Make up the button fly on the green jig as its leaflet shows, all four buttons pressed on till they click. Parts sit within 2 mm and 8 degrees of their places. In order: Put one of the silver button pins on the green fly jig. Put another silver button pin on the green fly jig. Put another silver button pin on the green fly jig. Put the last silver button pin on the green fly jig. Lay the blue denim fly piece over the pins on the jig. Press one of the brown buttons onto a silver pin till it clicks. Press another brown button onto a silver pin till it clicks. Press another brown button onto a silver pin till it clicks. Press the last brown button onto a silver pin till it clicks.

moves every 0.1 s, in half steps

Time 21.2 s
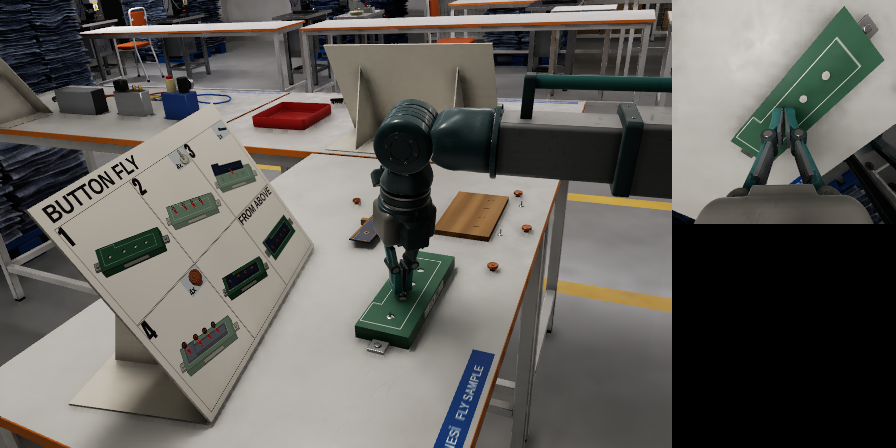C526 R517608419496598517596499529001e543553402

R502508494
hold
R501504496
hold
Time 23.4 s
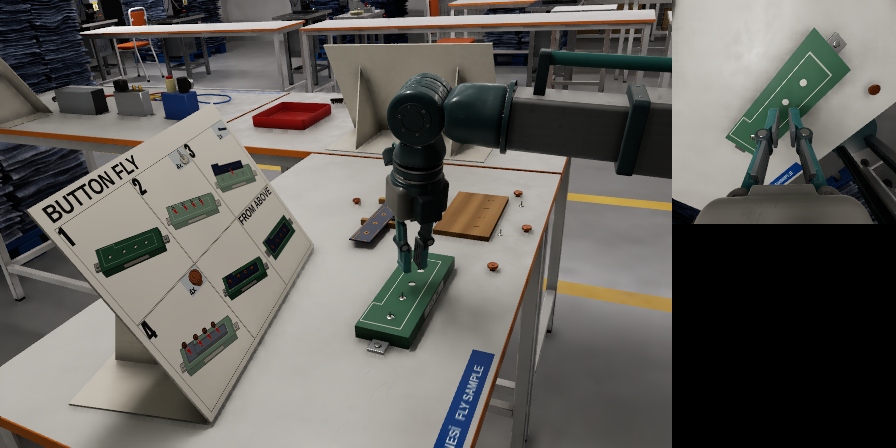C526 R523601425496599515596499529014e548548407

R581496594
R585500600496500499497
R585502600496500499500
R585502600495500496500
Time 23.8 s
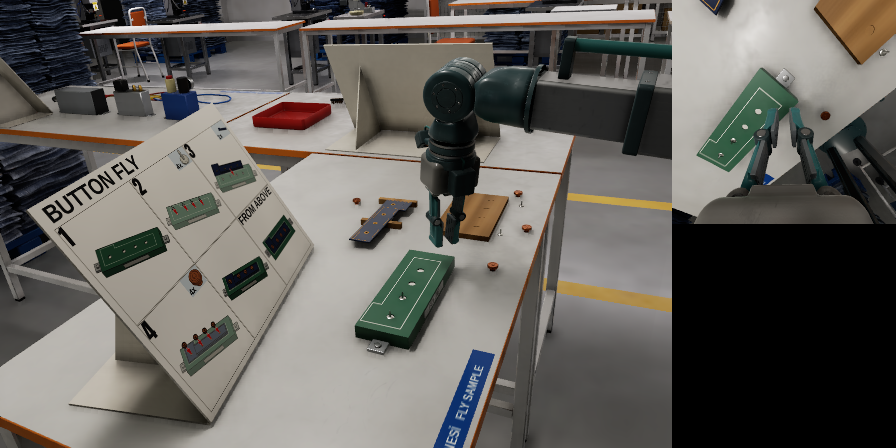C526 R538601442497599512596500530014e560547422

R585502600495500496500
R585500600
R585500600496500499500
R583502601496500499500
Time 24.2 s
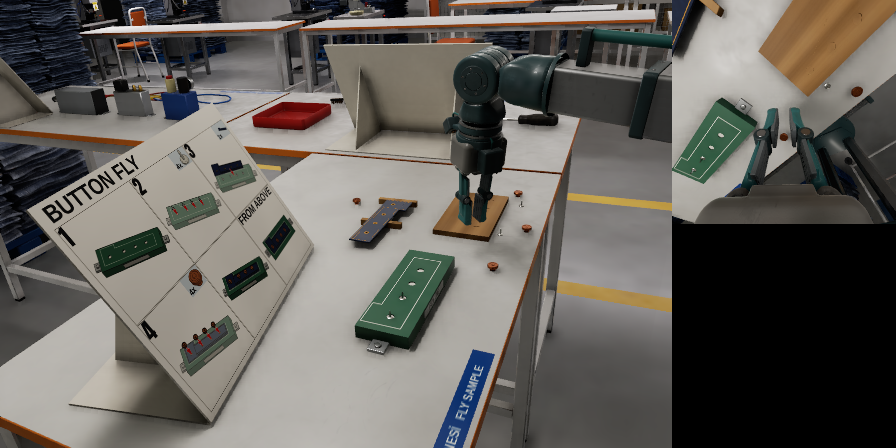C526 R552601460498600508595499530014e571547438

R585504600495500496500
R585506600495500496500
R584504597
R584504597497502498500
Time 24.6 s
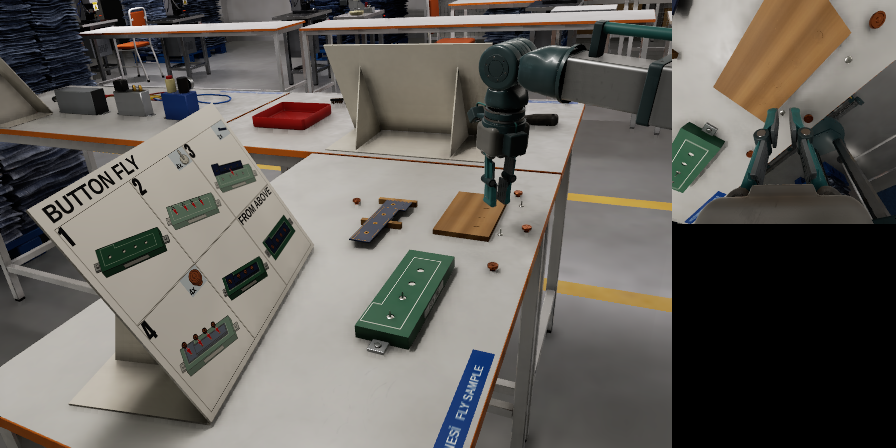C526 R566602477499600506595499530014e583548454

R584504597497500498500
R578510592494500498500
R568520582
R552526564497500498500
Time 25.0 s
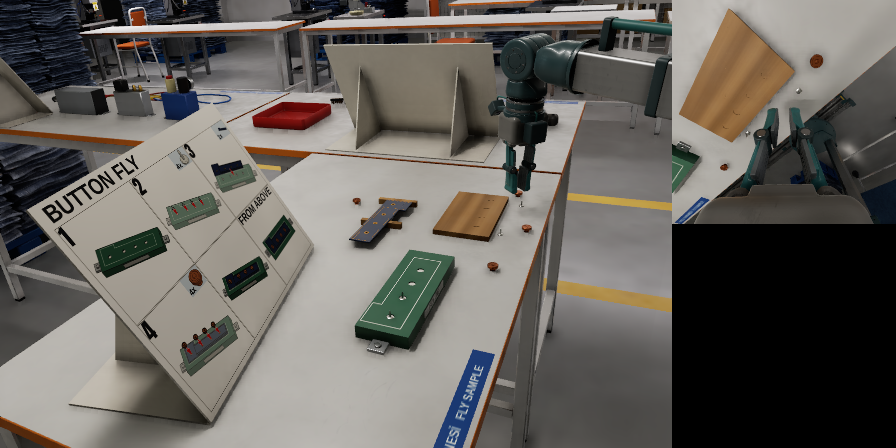C526 R579604492500600502595499530014e593549470

R535524543497500498500
R521520525497500498500
R512514514
R507510508
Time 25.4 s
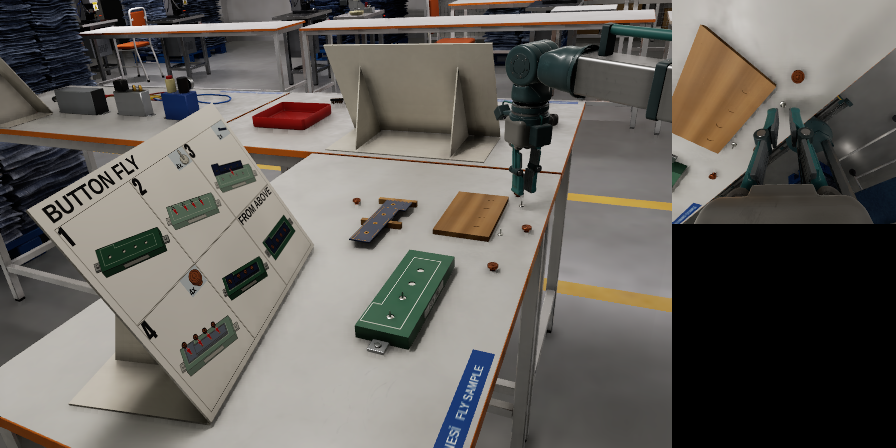C526 R583607497501600501595499530014e597552476

hold
hold
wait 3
R499510494
R497520490
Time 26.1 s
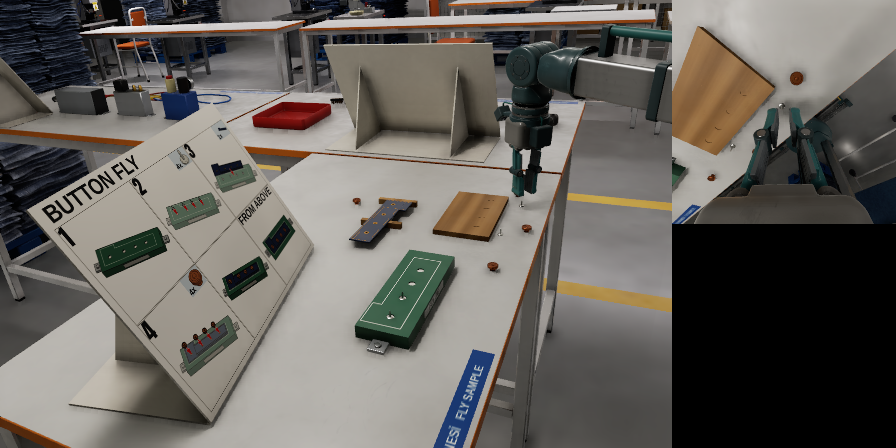C526 R583608497501600501595499530014e597553476

R499528489
R499528492
R499522494
R500516497
